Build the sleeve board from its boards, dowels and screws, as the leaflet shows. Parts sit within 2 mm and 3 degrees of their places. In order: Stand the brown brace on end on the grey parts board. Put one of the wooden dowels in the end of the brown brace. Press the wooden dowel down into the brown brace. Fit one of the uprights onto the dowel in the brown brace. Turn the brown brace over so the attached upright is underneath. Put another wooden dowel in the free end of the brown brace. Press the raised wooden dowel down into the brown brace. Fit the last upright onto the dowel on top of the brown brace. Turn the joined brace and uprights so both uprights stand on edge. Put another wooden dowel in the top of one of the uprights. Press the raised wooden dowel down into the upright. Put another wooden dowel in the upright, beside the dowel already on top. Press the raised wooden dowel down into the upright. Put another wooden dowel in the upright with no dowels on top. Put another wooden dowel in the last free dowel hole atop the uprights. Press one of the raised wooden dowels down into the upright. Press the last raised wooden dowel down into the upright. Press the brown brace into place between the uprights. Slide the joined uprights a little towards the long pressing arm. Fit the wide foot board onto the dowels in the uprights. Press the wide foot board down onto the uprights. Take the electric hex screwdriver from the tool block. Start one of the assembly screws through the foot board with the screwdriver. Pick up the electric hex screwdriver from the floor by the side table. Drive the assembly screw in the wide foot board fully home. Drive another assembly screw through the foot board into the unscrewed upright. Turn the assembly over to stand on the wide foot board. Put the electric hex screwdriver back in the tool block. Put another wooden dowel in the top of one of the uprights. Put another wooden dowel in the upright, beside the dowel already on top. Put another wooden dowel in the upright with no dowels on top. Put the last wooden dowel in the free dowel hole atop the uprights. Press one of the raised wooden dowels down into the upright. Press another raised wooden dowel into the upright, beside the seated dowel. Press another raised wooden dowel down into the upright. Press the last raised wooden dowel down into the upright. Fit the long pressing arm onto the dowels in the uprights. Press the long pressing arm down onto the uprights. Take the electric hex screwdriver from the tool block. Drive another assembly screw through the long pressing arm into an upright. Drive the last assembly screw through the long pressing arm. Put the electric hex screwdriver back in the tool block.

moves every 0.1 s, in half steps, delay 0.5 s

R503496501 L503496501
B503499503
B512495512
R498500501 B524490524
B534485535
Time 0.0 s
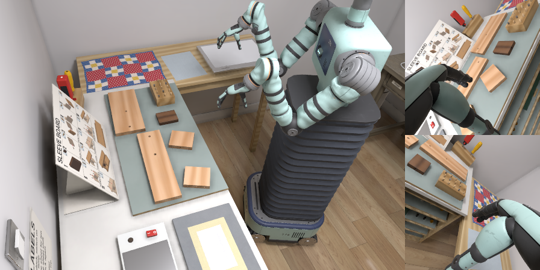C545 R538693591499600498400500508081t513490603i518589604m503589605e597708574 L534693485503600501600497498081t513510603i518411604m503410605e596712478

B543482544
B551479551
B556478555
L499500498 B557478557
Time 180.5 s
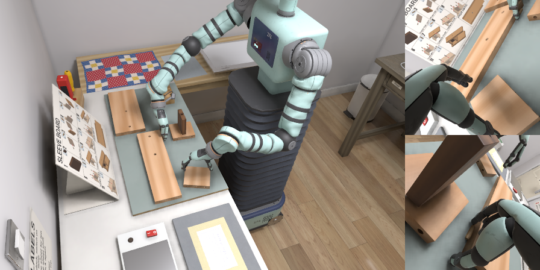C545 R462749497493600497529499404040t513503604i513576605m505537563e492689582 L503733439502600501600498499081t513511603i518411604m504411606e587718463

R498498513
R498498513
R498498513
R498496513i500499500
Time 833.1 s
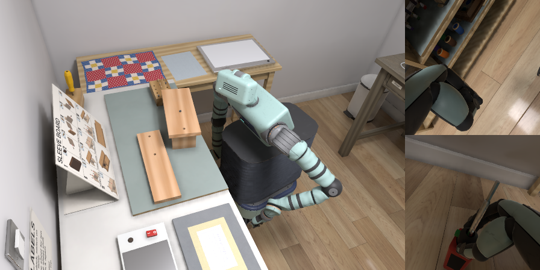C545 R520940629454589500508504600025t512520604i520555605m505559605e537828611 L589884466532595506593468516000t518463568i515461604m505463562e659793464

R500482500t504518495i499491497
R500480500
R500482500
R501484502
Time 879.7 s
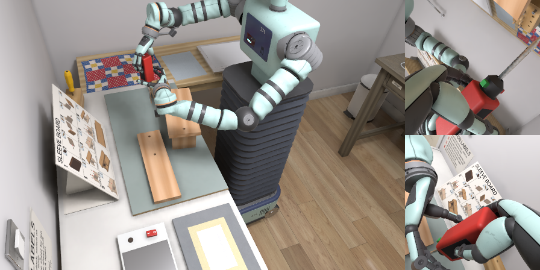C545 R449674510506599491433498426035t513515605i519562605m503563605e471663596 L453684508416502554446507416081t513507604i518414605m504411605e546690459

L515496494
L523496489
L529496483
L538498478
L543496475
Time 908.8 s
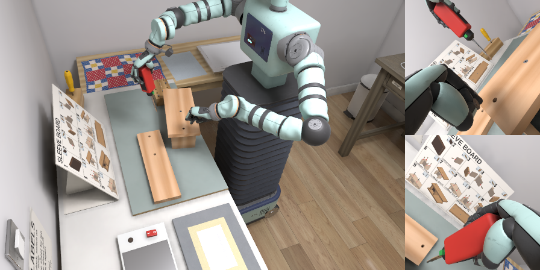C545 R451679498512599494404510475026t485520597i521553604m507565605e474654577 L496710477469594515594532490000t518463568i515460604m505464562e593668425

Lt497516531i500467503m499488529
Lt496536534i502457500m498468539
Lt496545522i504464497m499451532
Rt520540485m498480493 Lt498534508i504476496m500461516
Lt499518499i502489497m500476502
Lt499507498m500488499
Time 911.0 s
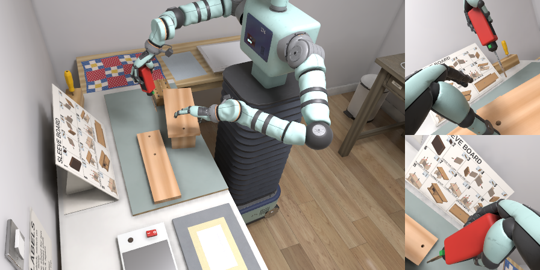C545 R451679498512599494404510475026t485521597i521553604m508565605e474654577 L492703477456577546590539521081t513510603i518412605m504410605e598678428

L489482504531486510500
L491482505531486510500
L490482506533486509500e500550544
L488480507533486509500
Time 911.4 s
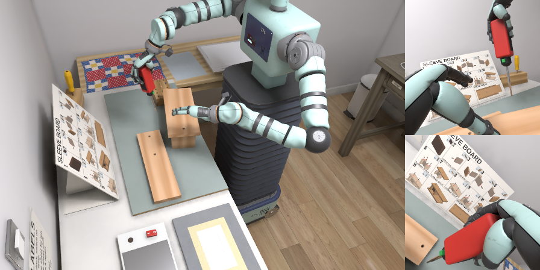C545 R451679498512599494404510475026t485521597i521553604m508565605e474654577 L489698477447563557585536538081t513510603i518412605m504410605e601687433

L485480514533484509500
L479482519533484509500
L470484524532486507500
L467486526532486507500
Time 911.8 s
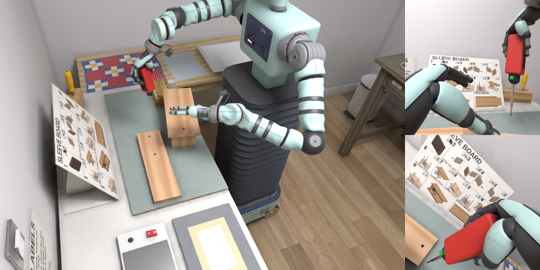C545 R451679498512599494404510475026t485521597i521553604m508565605e474654577 L487694477437544564578529556081t513510603i518412605m504410605e602699442

L465484527535486508500
L463482528532486507500
L456484532529488506500e448526589
L449486539525490506500
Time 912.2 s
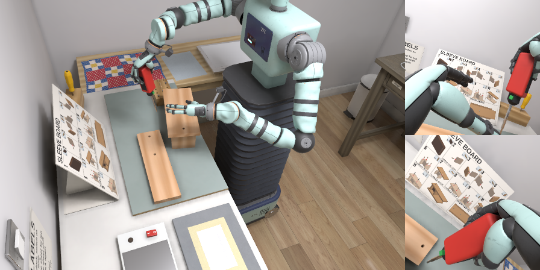C545 R451679498512599494404510475026t485521597i521553604m508565605e474654577 L481691480428524565569517570081t513510603i518412605m504410605e597711457

L445490544514492504500
L443492545505496501500
L449494539
L458496531e458488523
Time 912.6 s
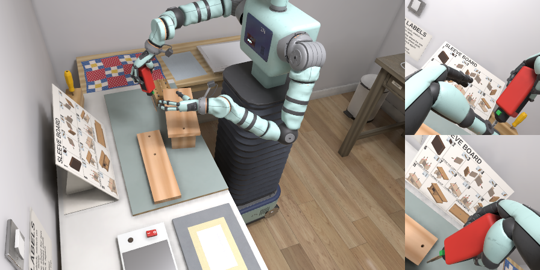C545 R451679498512599494404510475026t485521597i521553604m508565605e474654577 L472687485421504561562502579081t513510603i518412605m504410605e588719477

L473496521
L484496512e480494502
L495496507
hold
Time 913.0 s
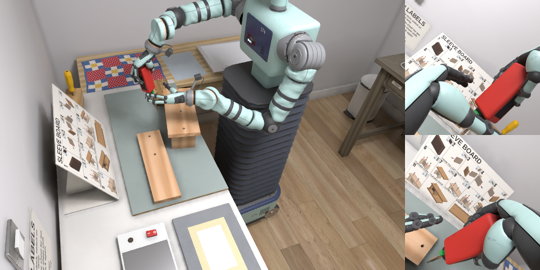C545 R451679498512599494404510475026t485521597i521553604m508565605e474654577 L458686495419498559559497581081t513510603i518412605m504410605e575719491

L503496501
hold
hold
hold
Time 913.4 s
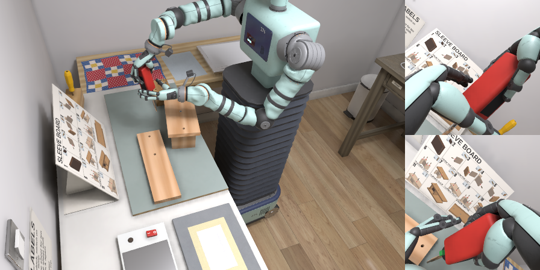C545 R451680498512599494404510475026t485521597i521553604m508565605e474654577 L454686497419498559559498581081t513510603i518412605m504410605e571718492

hold
L503496498
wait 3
Lt500496501i500504500m500505500
Li500505500m500506500
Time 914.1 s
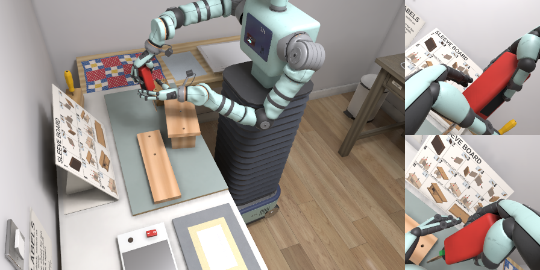C545 R451679498512599494404510475026t485521597i521553604m508565605e474654577 L454686497419498559559498581081t513510603i518412605m504410605e571718492

Lt500496501i500504500m500506500
Lt500493500i500500499m500506500
Lt500494500m500506500
Lt500495500i500497498m500506500
Lt500495500i500492498m500506500
Lt500495500m500505500
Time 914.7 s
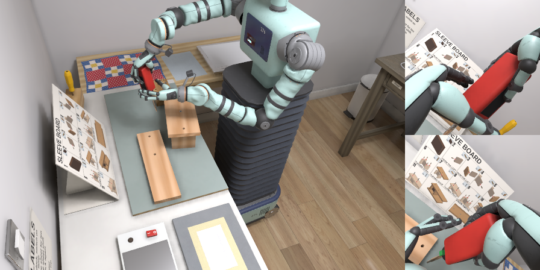C545 R451679498512599494404510475026t485521597i521553604m508565605e474654577 L454686497419498559559498581078t513507604i517419607m504415605e571718492

Lt500495500m500505500
Lt500495500m500505500
Lt500495500m500505500
Lt500495500m500505500
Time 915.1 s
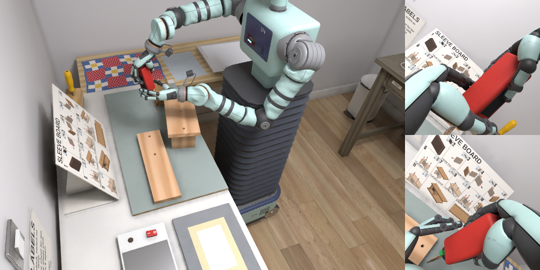C545 R451679498512599494404510475026t485521597i521553604m508565605e474654577 L454686497419498559559498581067t513500604i517420607m504422605e571718492

Lt500495500m500505500
Lt500496500m500505500
Lt500496500m500505500
Lt500496500m500505500
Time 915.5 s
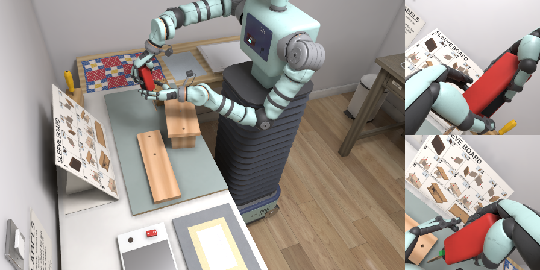C545 R451679498512599494404510475026t485521597i521553604m508565605e474654577 L454686497419498559559498581062t513495604i517413605m504428605e571718492

Lm500504500
Lt500497500m500499500
Lt500487498i500509502m500504499
Lt502468491i500524504m500511497
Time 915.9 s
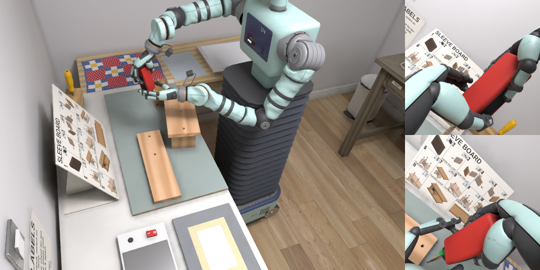C545 R451679498512599494404510475026t485521597i521553604m508565605e474654577 L454686497419498559559498581054t513490604i517413605m504434605e571718492

Lt505454479i499537501m500518494
Rt521539487 Lt505456478i499532498m500520493
Lt505456476i499524495m500524491
Li500523495
hold
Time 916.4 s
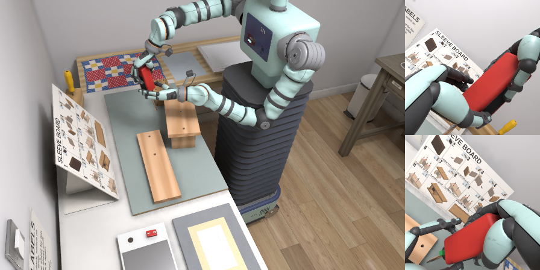C545 R451679498512599494404510475026t485521597i521553604m508565605e474654577 L454686497419498559559498581043t513484604i517422607m504435605e571718492

hold
hold
hold
R503496501
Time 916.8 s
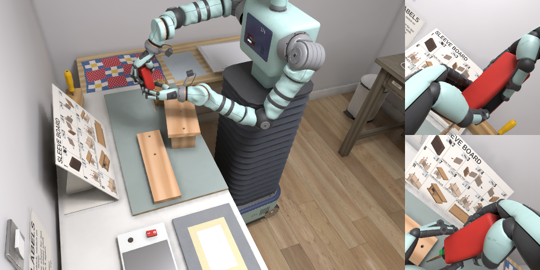C545 R451679498512599494404510475026t486520598i521553604m508565605e474654577 L455686497419498559559498581036t513482604i517433608m502435605e571718492

hold
R504496502
hold
Rt514530493i497485494m498486496
Rt504509499i499495498m499496499
Rt500499500i500501500m500501500
Rt500499500i500501500m500501500
Rt500498500i500501500m500501500
Rt500498500i500502500m500501500
Rt510492504i499508501m499506500
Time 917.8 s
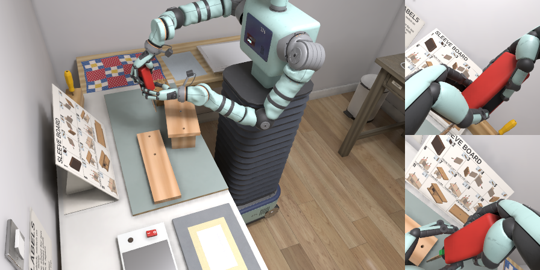C545 R451680498512599494404510475028t486520598i521554604m508566605e474654577 L455686497419498559559498581035t513482604i517433608m502435605e571718492

Rt520486506i499516501m499512500
Rt528480505i497520501m495520499
Rt518483503i497520500m495524498
Rt509485500i498518499m495521497
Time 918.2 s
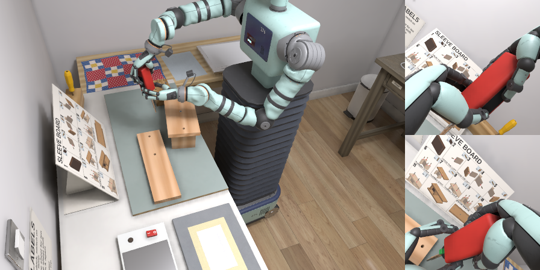C545 R451680498512599494404510475033t485517598i522556604m508568605e474654577 L454686497419498559559498581035t512481604i517433608m502434605e571718492

Rt502491499m498506499
Rt501495499i499507499m500496501
Rm501493502
hold
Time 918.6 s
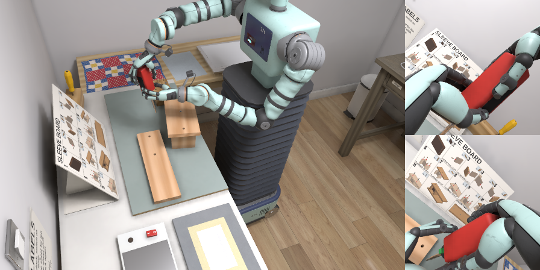C545 R451679498512599494404510475071t510499604i519577606m505587605e474654577 L454686497419498559559498581035t512481604i516432608m502434605e571718492

Rm501498501 Lt505457477m502525490
Rm500498500
hold
Rm500499500
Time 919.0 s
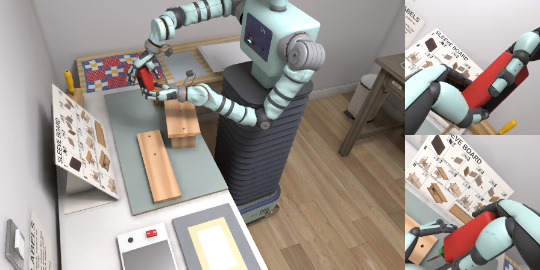C545 R451679498512599494404510475081t512490603i518588604m503592605e474654577 L454686497419498559559498581035t513481604i516432608m502434605e571718492

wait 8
Rm500501500
hold
hold
hold
hold
hold
hold
hold
Rm500499500
hold
hold
hold
Lt504457478m502526490
hold
hold
hold
hold
hold
hold
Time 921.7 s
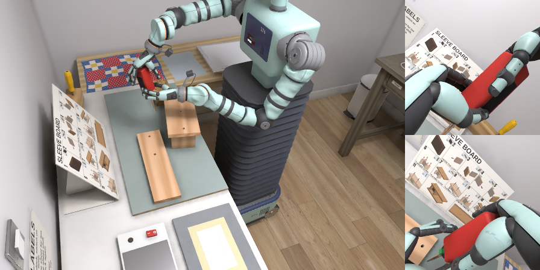C545 R451679498512599494404510475081t512490603i518588605m504589605e474654577 L454686497419498559559498581035t512481604i516432608m502434605e571718492

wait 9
R501492502
R499484503
R498472504
R495462503
R494452501
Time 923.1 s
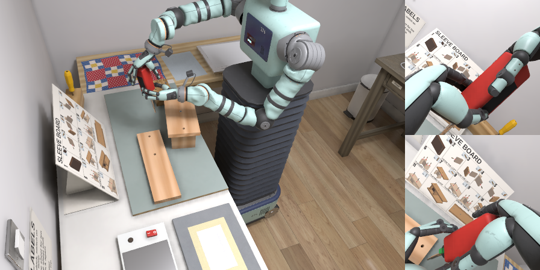C545 R451679498512599494404510475081t512490603i518588605m504589605e474654577 L454686497419498559559497581036t511481604i517433608m503434605e571718492

R492444502
R489438504497498502500
R488440512494496506500
R490448527488494512500
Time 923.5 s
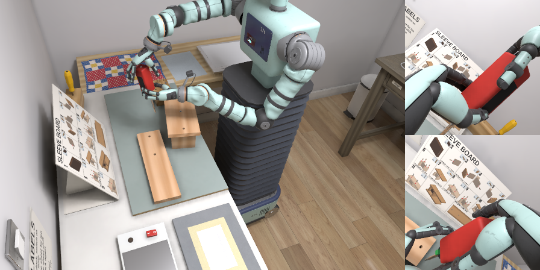C545 R449674499512599494404510475081t512490603i518588605m504589605e473651576 L454686497419498559559498581036t511481604i517433608m503434605e571718492

R491456540480490517500 L502496503
R489464548474486520500
R490468550475486521500
R491476545479486524500
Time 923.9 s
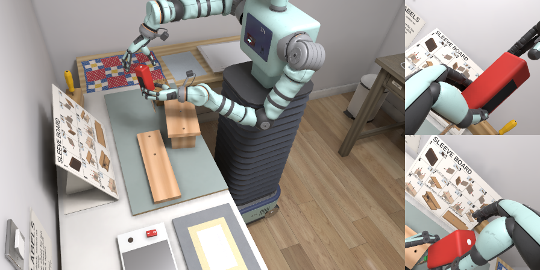C545 R446662499510599492404508474081t512490603i518588605m504589605e473644576 L454686497419498559559497581036t511481604i517433608m503434605e571718492

R495484535482484525500
R498490532486484527500 L503496498500502500500
R501494530487484529500 L504496500501504502500
R500496528487484529500 L504496500501510502500
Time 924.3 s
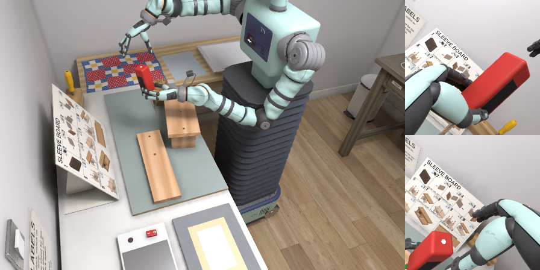C545 R443654508497597475407488465081t512490603i518588605m504589605e469648592 L454686497419498559559498581036t511481604i517433608m503434605e571718492

R500496528487486529500 L503496498501514502500
R504498526488486530500 L503496494502518503500
R505502525490484531500 L503496494503522505500
R508504518493484532500 L503496494503522505500
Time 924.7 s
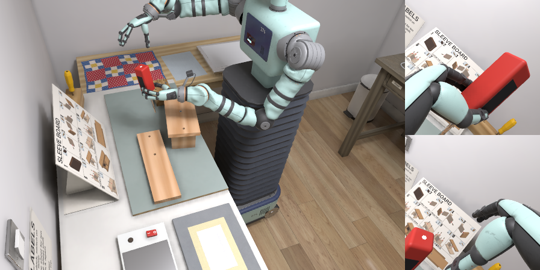C545 R440652515481591462417465457081t512490603i518588605m504589605e469657605 L454686497420498560560497580036t511481604i517433608m503434605e571718491

R511506515495486531500 L504496495502524503500t506457477m502526489
R512508516495486531500 L504496495502524503500
R512510516496484533500 L505496493502524503500
R512510516496486533500 L504498495502524503500
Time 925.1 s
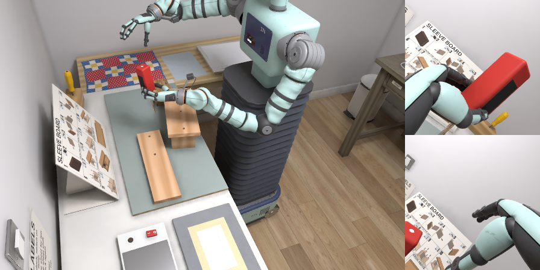C545 R439652521466580451433443452081t512490603i518588605m504589605e472665617 L455686497429495570570498571036t511481604i517433608m503434605e571715477

R514510515496486533500 L502498496503524505500
R515512514498484532500 L502496496503524505500t509457478i498522496
R514514512498484532500 L503496494502524503500
R515514510500486532500 L503496494502524503500
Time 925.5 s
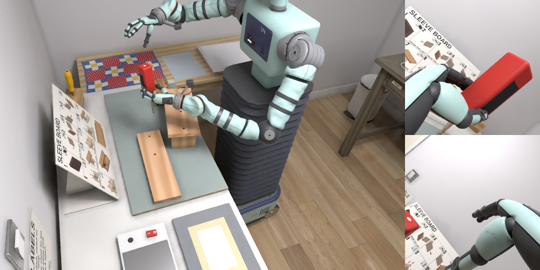C545 R441653524453568444456427448081t512490603i518588605m504589605e477672626 L455686496443492582582499557035t510481604i518433608m506434605e569706459

R517516509501486534500 L503496494502524503500
R517516506500486532500 L501496495502524503500
R517516506500486532500 L502496496502524503500
R516516507500484532500 L502496496502524503500
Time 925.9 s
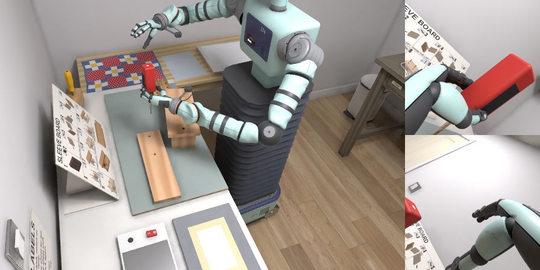C545 R443655526445554436481418446081t512490603i518588605m504589605e482677634 L455687496459488590591501541035t511481604i517433608m506434605e564691444

R516516507502484531500 L502496496502524503500
R517516506503486533500 L501494497502524503500t508457477
R518516503503484533500 L502496499502524503500
R518516499502484531500 L503496498502522503500
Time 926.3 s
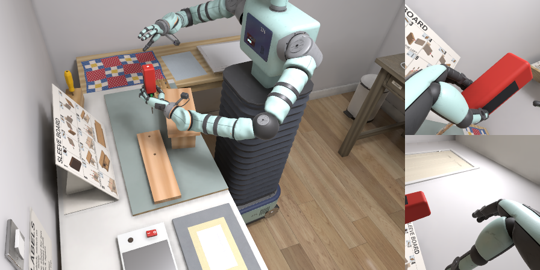C545 R446658527440540431509417445081t512490603i518588605m504589605e487681639 L456687494477485596597503524035t512481604i517433608m506434605e556677439

R518516494504484530500 L503496498502522503500
R518516492504482530500 L502496499502522503500
R517514493505482532500 L503496501502522503500
R515514494505484532500 L503496501502518503500
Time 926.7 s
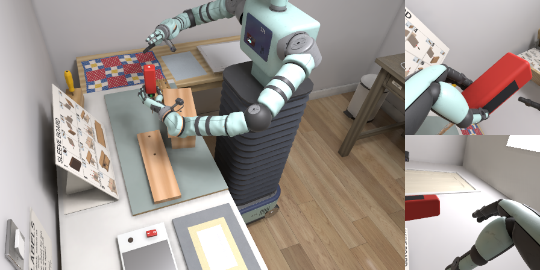C545 R449662528440526424536424446081t512490603i518588605m504589605e490683642 L456687494495483598600505506035t514482604i517433608m506434605e549671442

R514516492504484530500 L503494501502514503500
R516516491506482529500 L503496501501510502500
R515512486507482531500 L503496501501506502500
R509510481507480531500
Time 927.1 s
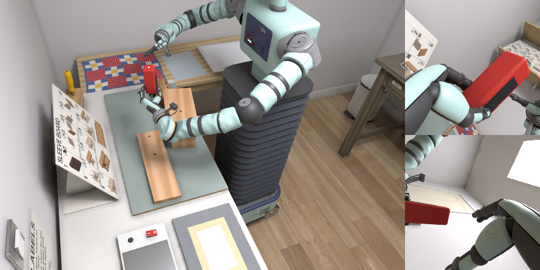C545 R453665526447512416562439451081t512490603i518588605m504589605e490683641 L456687493515481597599508487035t516482604i516433608m506435605e542670448

R504508475507478528500 Lt502457477i500522496m498525490
R502508471508478525500
R500508472508480525500
R501506474509480527500
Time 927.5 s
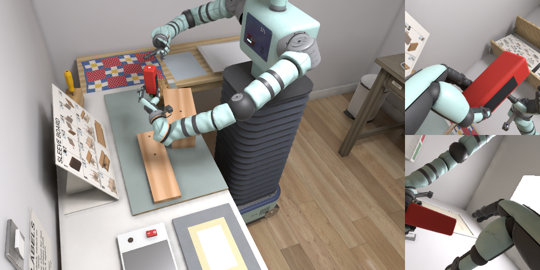C545 R456669523457504410581458459081t512490603i518588605m504589605e487682639 L456687493521481596598510480035t516482604i516433608m506435605e538670453

R502504476508480525500
R501504478506484522500
R503502482506488518500
R502500487504490511500
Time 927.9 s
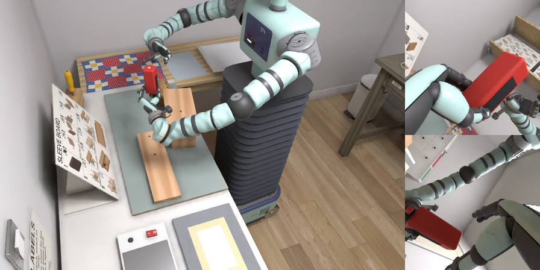C545 R457671516472501404593478472081t512490603i518588605m504589605e481678631 L456687493521480596598510480035t515482604i515433608m503435605e537670453

R500498493501494506500
R502498496502498503500
R504496500 Lt502457477
hold
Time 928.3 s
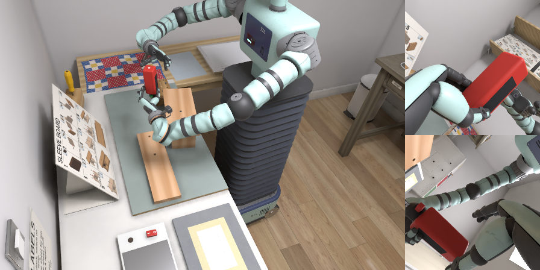C545 R458672512482501402598493482081t512490603i518588605m504589605e476673624 L456687493521480596598510480035t515482604i515433608m503435605e538670453

hold
hold
hold
R505498501
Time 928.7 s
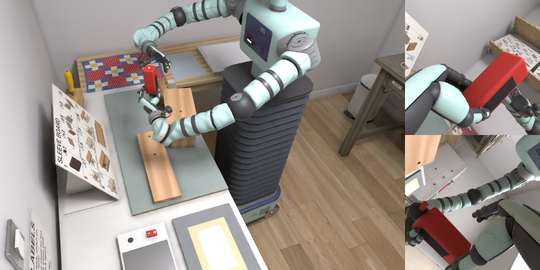C545 R457673510485502401599496485081t512490603i518588605m504589605e475672622 L456687493521480596598510480035t515482604i515433608m503435605e538670453

R508496502 L505494501
R507496500
hold
hold
hold
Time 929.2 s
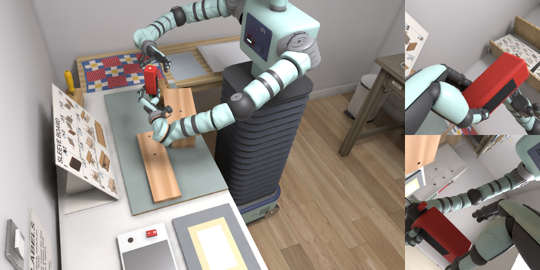C545 R458673511485502401599496485081t512490603i518588605m504589605e476672622 L456687493521480596598510480035t513482604i515433608m503435605e538670453

hold
Lt503457477i502522496
hold
hold
R503496498
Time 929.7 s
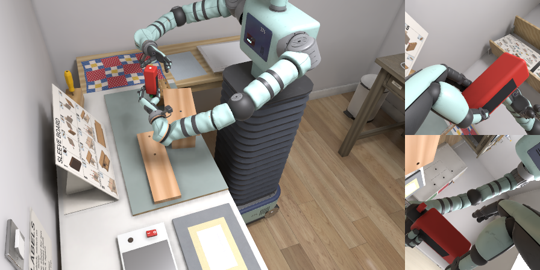C545 R458673511485502401599496485081t512490603i518588605m504589605e476672622 L456687493521480596598510480035t513481604i515433608m503435605e538670452

R504496495
R501498490500502500500
R501498486
R502498480502502499500
R501498474 Lt509458478m501527488
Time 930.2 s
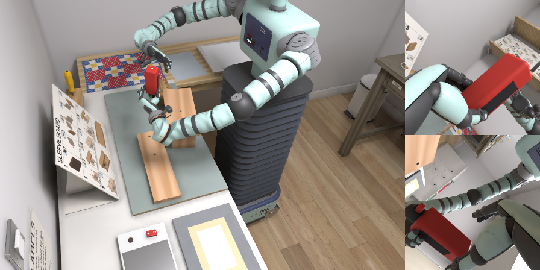C545 R458673511485502401599496485081t512490603i518588605m504589605e475672622 L456687493521480596598510480035t509481604i517433608m503434605e538670452

R499498470501504502500
R499498470
R500498468502502499500
R499498466 Lt510457478
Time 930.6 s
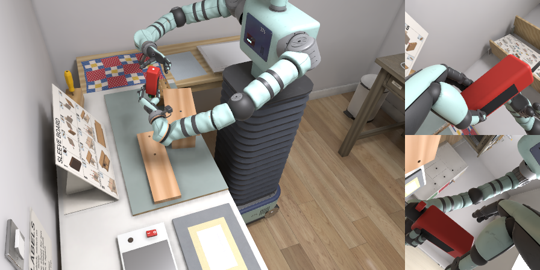C545 R458673508484503401599496484081t512490603i518588605m504589605e475672619 L456687493521480596598510480035t508481603i517433608m503434605e538670452

R498498469
R496496470
R497496472 Lt510457477
R499496475
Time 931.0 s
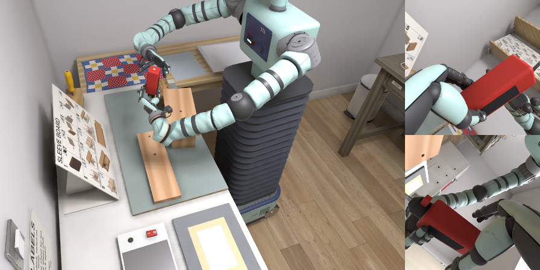C545 R457673500482504402598496482081t512490603i518588605m504589605e474672613 L456687493521480596598510480035t508481603i519434608m506433605e538670452

R500496479
R500498484
R501498490501502502500
R501496495 L504494502t508457477
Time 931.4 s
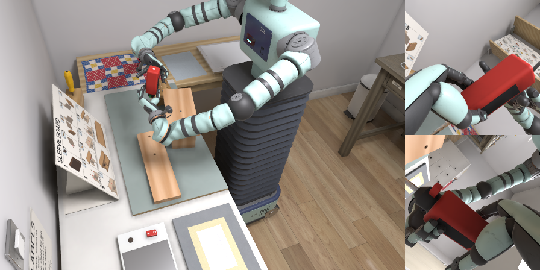C545 R455674493482504402598496482081t512490603i518588605m504589605e473672605 L456687493521480596598510480035t510481604i519434608m506434605e538670452

hold
hold
Ri501502499
hold
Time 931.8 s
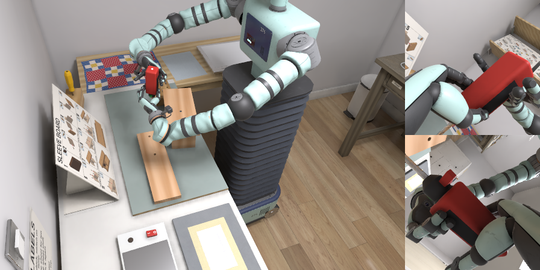C545 R455674489482504402598496482081t512490603i517588605m504589605e473671601 L456687493521480596598510480035t512482604i518433608m506434605e538670452

Rt500502501i500499500
Rt500510501i500495500m500495500
Ri500501500
Rm500495500
